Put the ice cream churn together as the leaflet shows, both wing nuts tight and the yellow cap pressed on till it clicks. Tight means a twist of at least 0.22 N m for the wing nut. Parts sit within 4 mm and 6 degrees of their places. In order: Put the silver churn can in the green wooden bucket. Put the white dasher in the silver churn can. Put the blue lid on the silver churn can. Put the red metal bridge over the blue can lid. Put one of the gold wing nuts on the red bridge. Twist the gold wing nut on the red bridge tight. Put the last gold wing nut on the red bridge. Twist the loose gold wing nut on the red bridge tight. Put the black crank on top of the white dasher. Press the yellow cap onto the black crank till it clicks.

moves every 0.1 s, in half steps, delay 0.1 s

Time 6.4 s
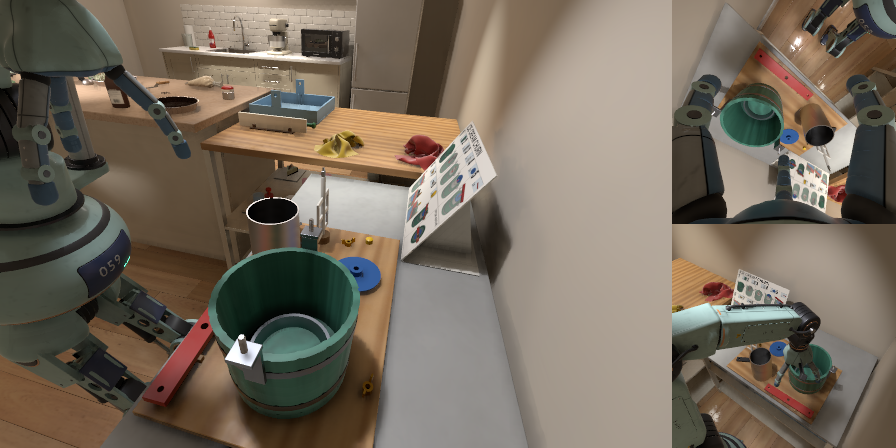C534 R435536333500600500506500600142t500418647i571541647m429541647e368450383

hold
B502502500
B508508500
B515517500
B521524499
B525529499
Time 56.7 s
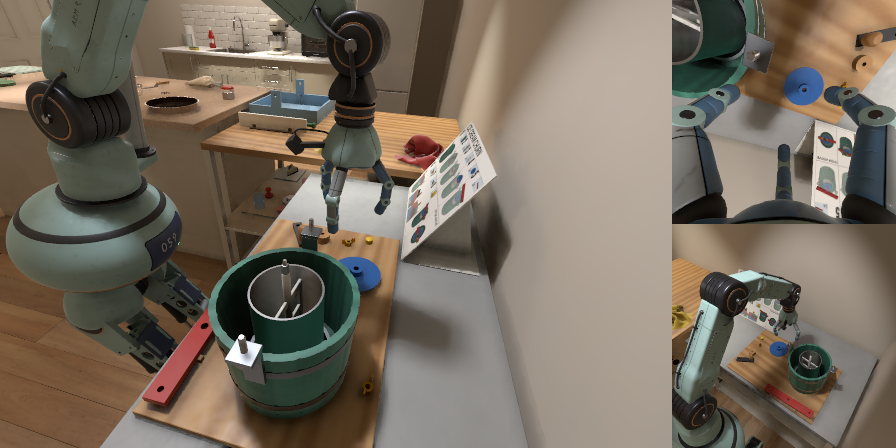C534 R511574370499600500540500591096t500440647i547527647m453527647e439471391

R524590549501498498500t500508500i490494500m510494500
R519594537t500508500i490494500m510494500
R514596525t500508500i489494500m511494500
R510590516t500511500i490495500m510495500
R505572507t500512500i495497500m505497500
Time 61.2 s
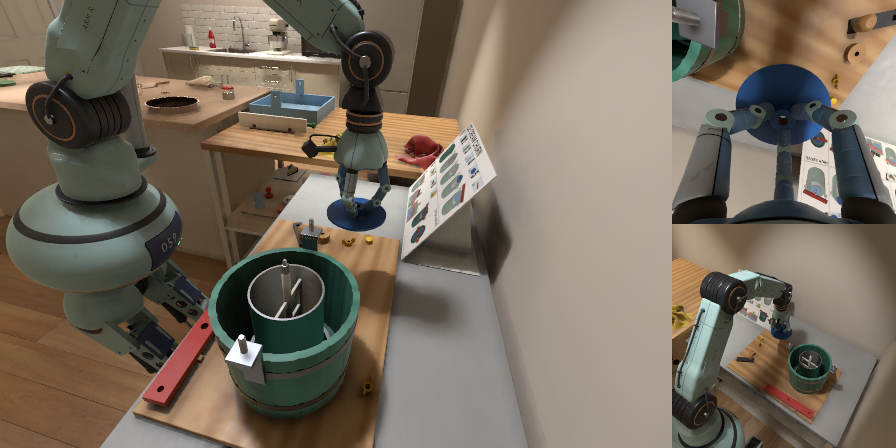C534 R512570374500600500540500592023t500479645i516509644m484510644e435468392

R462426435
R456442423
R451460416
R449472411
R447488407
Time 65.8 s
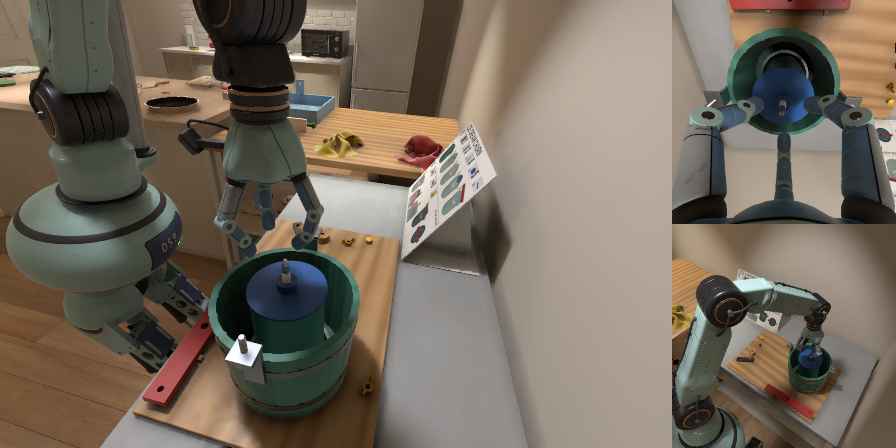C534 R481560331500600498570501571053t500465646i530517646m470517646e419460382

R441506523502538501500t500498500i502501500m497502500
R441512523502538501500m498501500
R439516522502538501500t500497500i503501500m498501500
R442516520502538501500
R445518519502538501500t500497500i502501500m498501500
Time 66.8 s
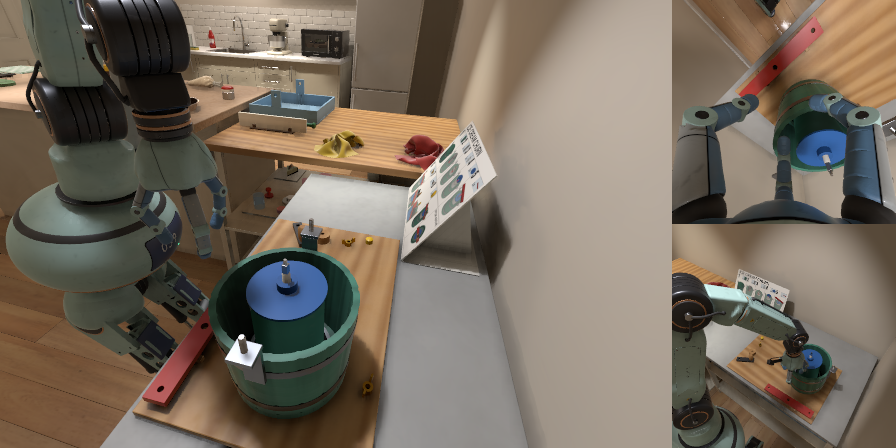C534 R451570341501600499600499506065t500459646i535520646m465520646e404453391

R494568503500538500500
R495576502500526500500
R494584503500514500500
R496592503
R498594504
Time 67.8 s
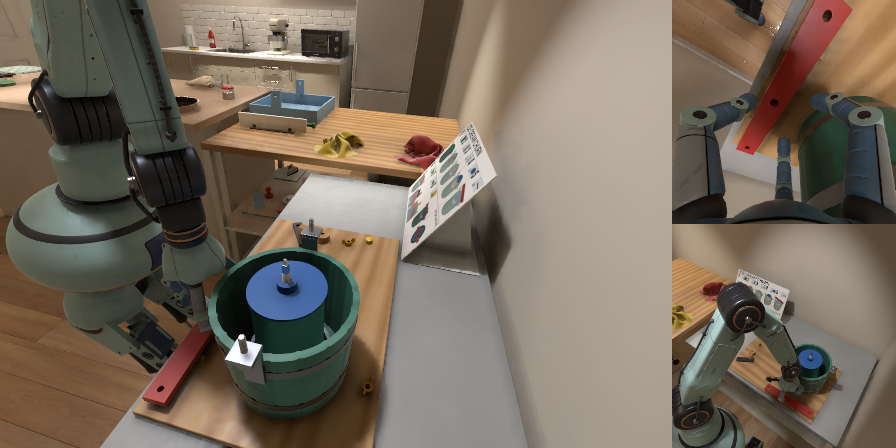C534 R448609343500600500598500478069t500457646i537521646m463521646e425467371

hold
R502516501
R501534503
R502542501
R502544501
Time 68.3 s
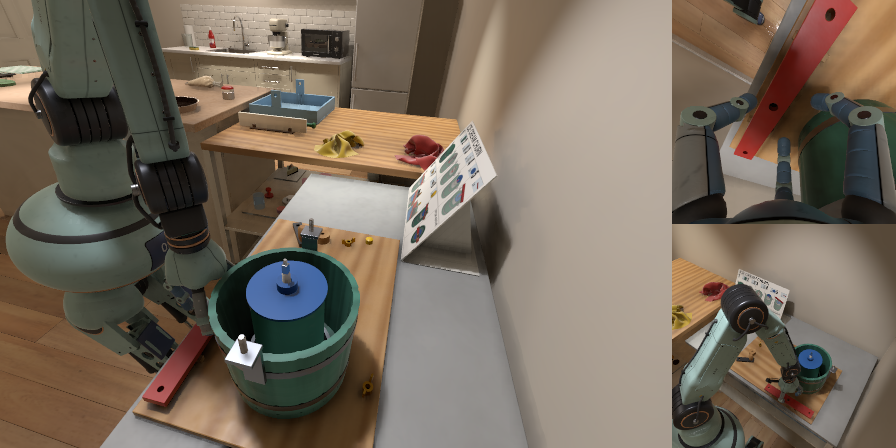C534 R448612343500600500598500478069t500457646i537521646m463521646e427470370

R502538501
R500528500
R500516500
hold
R500500500499502502500
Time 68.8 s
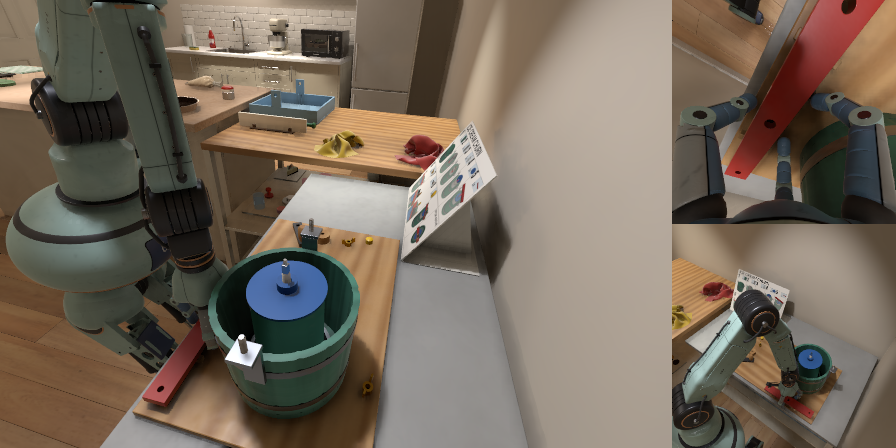C534 R448621343500600500598500479069t500457646i537521646m463521646e433476365

Rt500506500i495497500m505497500
R501500498500500500500t500501500i498499500m502499500
Rt500505499i493496499m507496499
Rt500505500i496498500m504498500
Rt500504500m504498500
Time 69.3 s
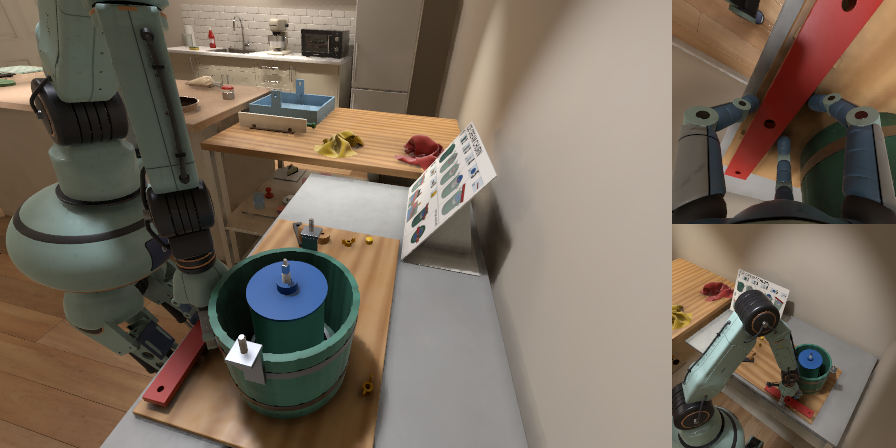C534 R448621343500600500598500478060t500461646i532519646m467519646e433476365

Rt500498501i497498501m503498501
Ri496498500m504498500
Rt500504499m503498499
Rt500510498i492495497m508495497
Rt500515496i488492495m512493495
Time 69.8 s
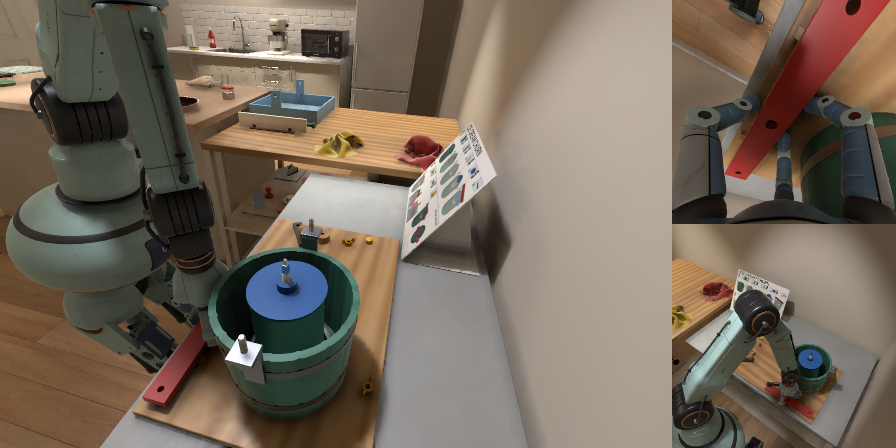C534 R448621343500600500598500478051t500464646i528517646m472516646e433476365

Rt500512497i489493496m511493496
Rt500513497i491492497
Ri495492498m505493499
Ri497492498m503493498
Rm503492498
hold
Ri498491498m502491498
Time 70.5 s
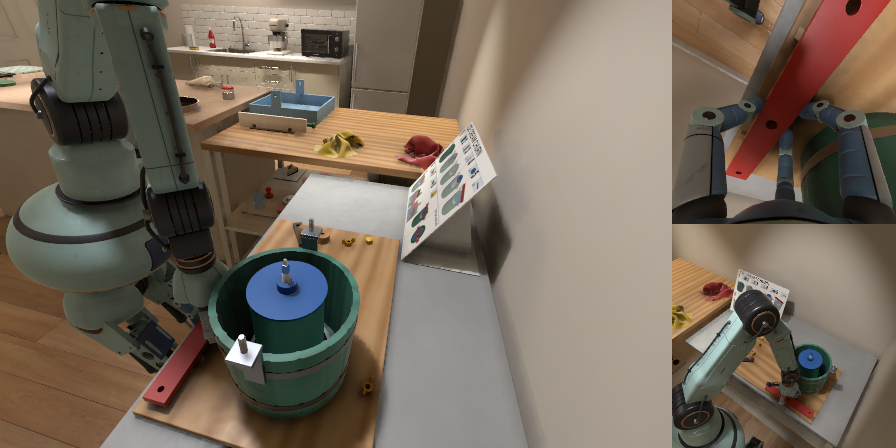C534 R448621343500600500598500478041t500466647i521515645m479515644e433476365

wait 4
Rt500513496i499491498m501491498
hold
hold
R499496502i500491499m500491499
R499482502
R499468502
R500466500
R503470499
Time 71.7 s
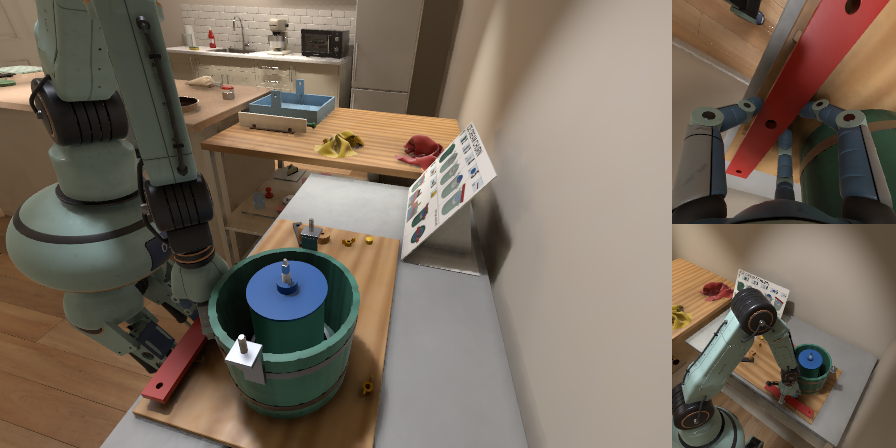C534 R448617343500600500598500478041t500465647i521514645m479514645e430472368

R503482499
hold
hold
R497470501
R497436501
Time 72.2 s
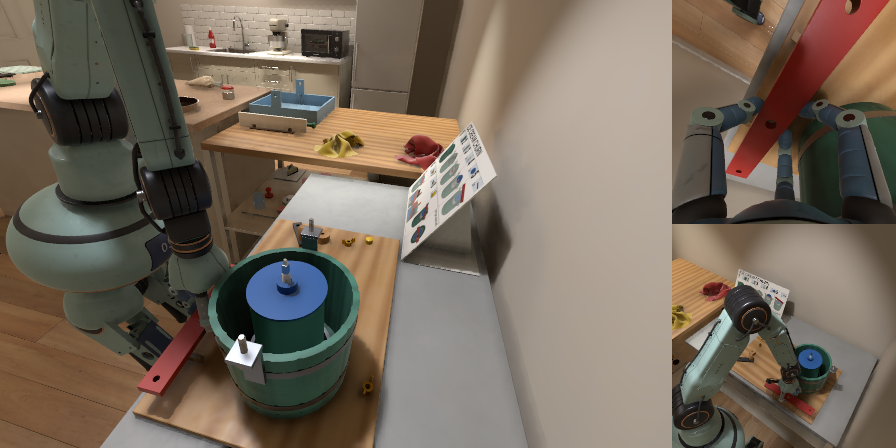C534 R448613343500600500598501478041t500465647i521514645m479514645e427469371

R499412502
R499400502
R503394499
R507394499
R515392497499502502500
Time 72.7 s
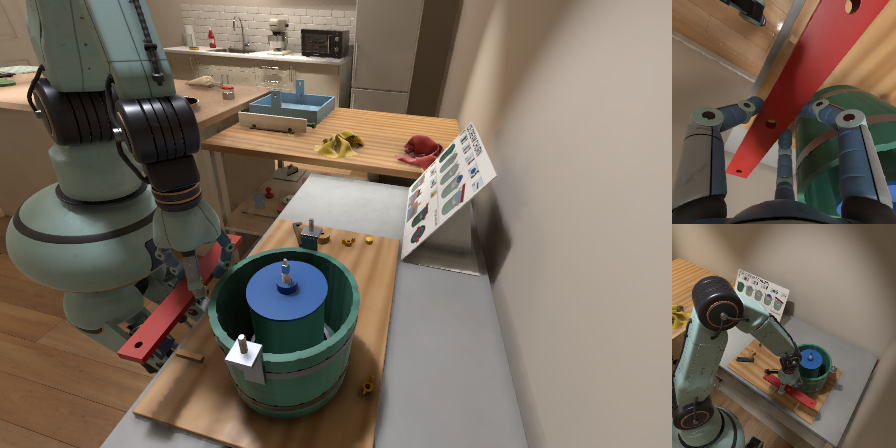C534 R448588343500600500598500478041t500465647i521514645m479514645e411456385

R523394494
R537406490
R549420483
R568440477
R586458473
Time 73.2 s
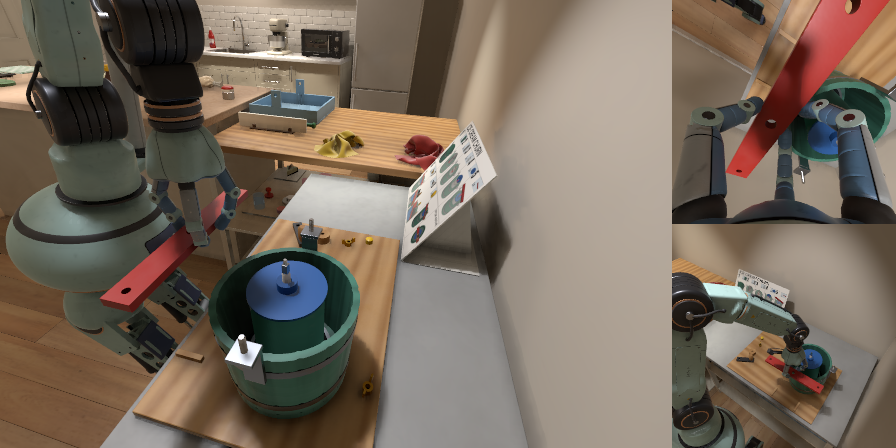C534 R456564341499600499597500477041t500465647i522514645m479514645e405453392

R596478471
R600492468500502500500
R592506471
R580514476498500499500
R556522484
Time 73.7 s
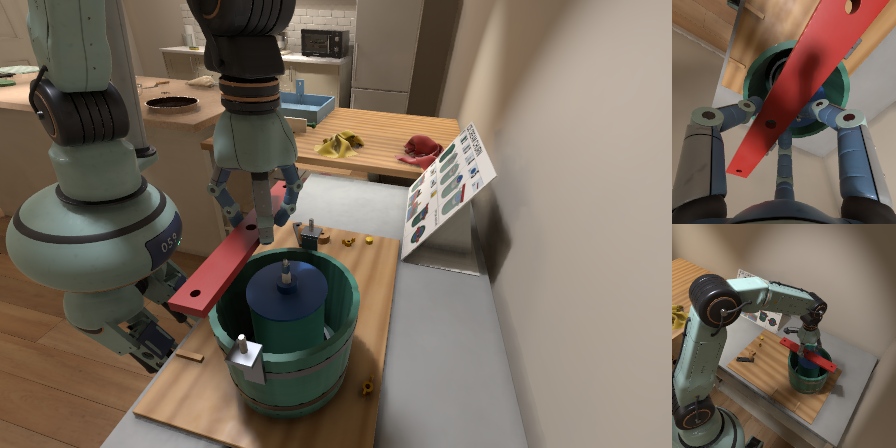C534 R481559334498600500597502476041t500465647i522514645m479514645e419460382

R530526491
R511518497
hold
hold
hold
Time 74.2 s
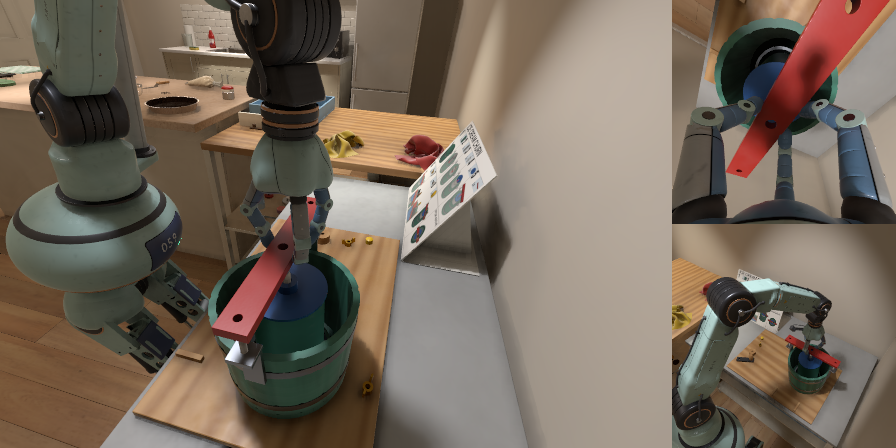C534 R489564331499600499597501476041t500465647i522514645m479514645e426465379

R503506499
R504512497497502501500
R504516497
R503518499500500500500
R502520501
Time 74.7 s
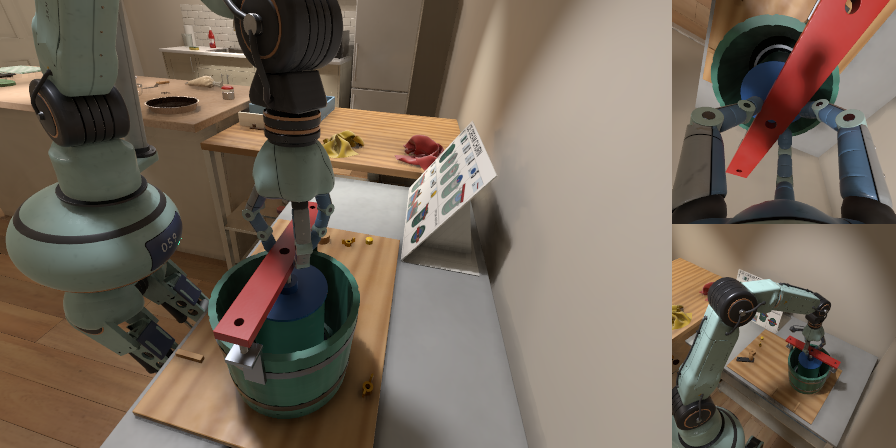C534 R490566331498600498597501475041t500465647i522514645m479514645e427466378

R500518500
R499510502
hold
hold
R499498502
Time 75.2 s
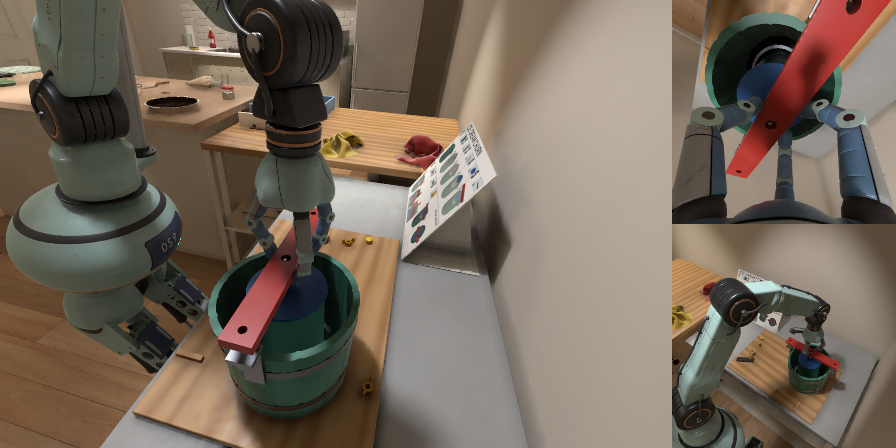C534 R490569331499600498597501476041t500466646i521514645m479514645e428467378

R497488501
hold
R500494500
hold
R500498500
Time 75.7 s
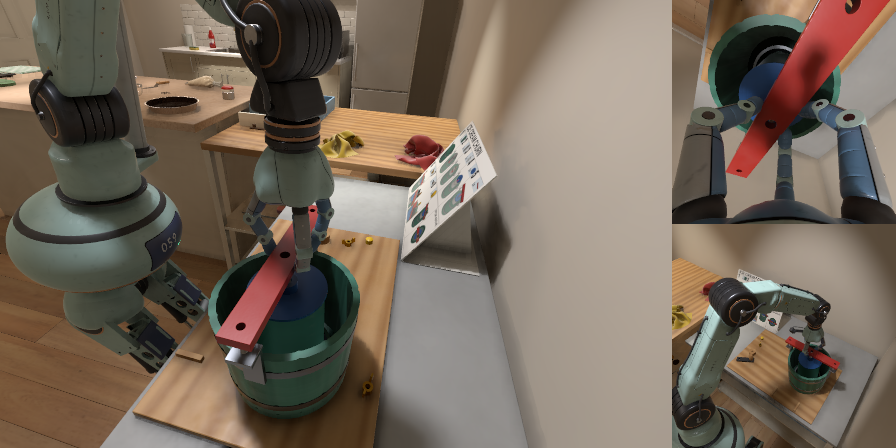C534 R490567331499600498597501476041t500465647i522514645m479514645e427466378

hold
hold
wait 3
R496508498
R496518498
R498514499
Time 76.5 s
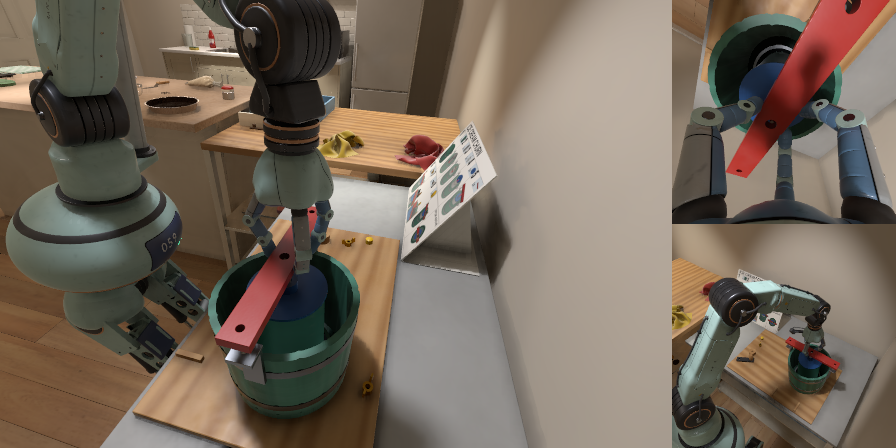C534 R489569331499600498597501476041t500465647i522514645m479514645e428466377

hold
hold
R497508501
R497520501
R500524500
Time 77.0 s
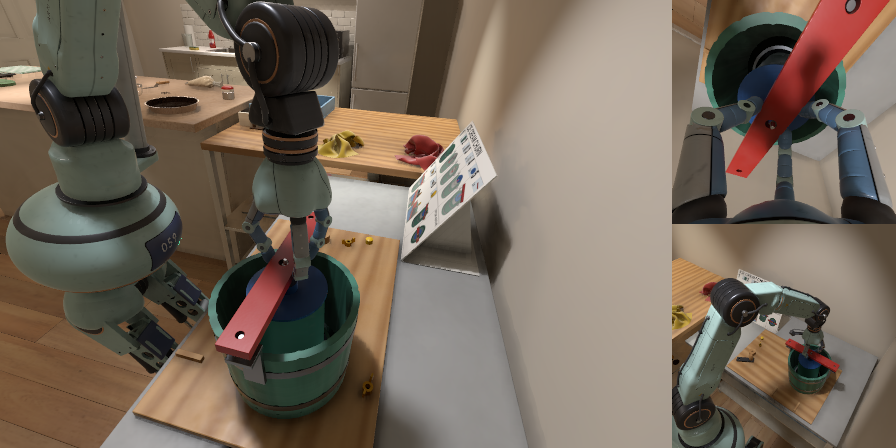C534 R489572331499600498597501476041t500465647i522514645m479514645e428467377

R500522500
R498514499
R497506501t500511497i500493499m500493499
Rt500504499i500498500m500498500
Rt500499500i501500500m499500500
Rt500497500i503501500m497501500
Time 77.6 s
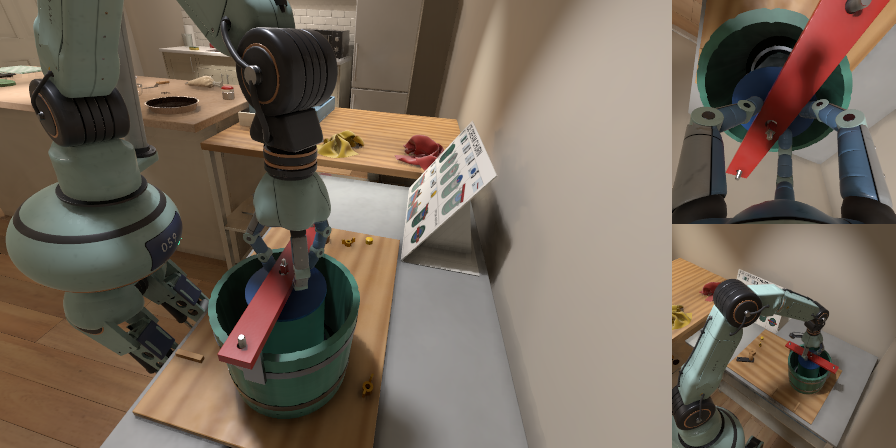C534 R489575331499600498597501476042t500464647i522515645m479515645e429468376

Rt500495500i505502500m495502500
R500502500t500488500i516507501m483507501
Rt500492500i519508501m481508501
Rt500497500i513505501m487506501
Ri504502500m496502500
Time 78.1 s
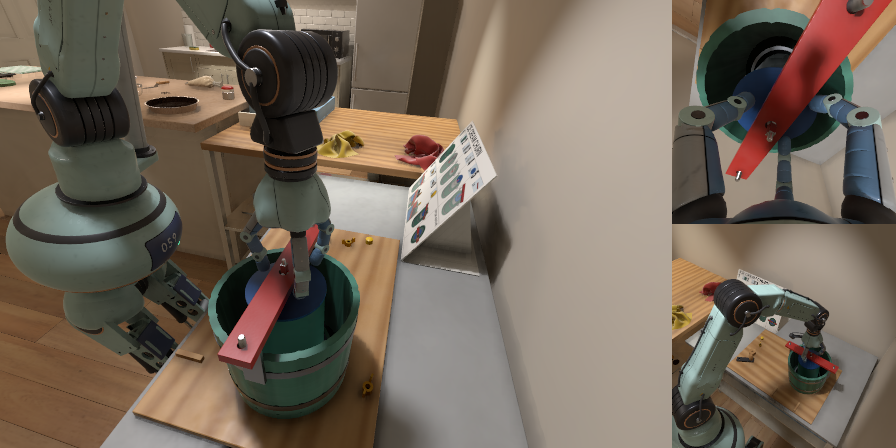C534 R489575331499600498597501476074t500454647i539522646m461522646e429468376

hold
Ri499499500m501499500
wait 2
R503474508500494500500
R507448517500484500500t500501500i499500500m501500500
R510442537500462500500t500505499i495497499m505497499
